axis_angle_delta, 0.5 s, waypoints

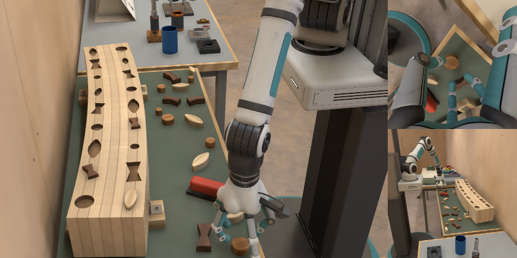R 367 429 62, 0 -1 -100, 97 -25 0, 53, tips 0 -34 147, 112 -37 129, 20 28 147, -20 28 147, -113 -37 129. Base. Camera 580 1144 826, -13 -82 -56, -99 15 0

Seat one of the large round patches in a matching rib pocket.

position: -0.5 0.1 -1.8; rotation: 0.69 0.73 -0.04 0.2; gripper: 5.2; thumb: 0.0 -0.1 0.0; index: 0.1 0.0 0.0; middle: 0.0 0.0 0.0; ring: 0.0 0.0 0.0; little: 0.1 0.0 0.0
